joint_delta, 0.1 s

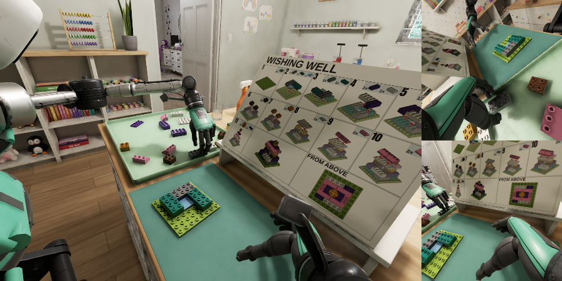R joints 91 108 -84 125 -51 32 -173, 463 -292 63, 0 70 -72, 100 0 0, 96, tips 15 -12 123, 21 106 124, 4 106 125, -13 107 122, -28 104 102. L joints 102 28 -79 64 116 -80 -69, 617 65 41, 0 0 -100, 22 97 0, 42, tips 15 -18 125, 23 -75 126, 6 -75 126, -10 -40 66, -22 -39 59. Torso joints 107. Camera 222 -382 393, 63 62 -48, 72 -70 4

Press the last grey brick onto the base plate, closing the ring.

R500500500500501500499500 L497497500496497503496501t500500500i500500500m500500500r500499500l500500500
